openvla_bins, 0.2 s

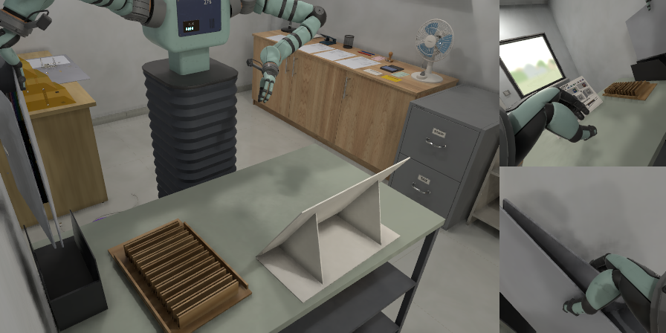R -501 -160 785, 2 88 47, -81 29 -51, 46, tips 13 8 105, 17 65 105, 4 67 105. L 43 -248 1410, -34 94 4, -30 -15 94, 22, tips 12 -22 105, 18 -57 106, 3 -57 105. Base. Camera 1601, 3 -85 -53

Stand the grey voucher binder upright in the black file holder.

129 127 129 128 128 128 98 128 128 128 128 128 128 128 128 128 129 127 128 128 128 128 68 128 128 128 128 128 128 128 128 128 128 128 128
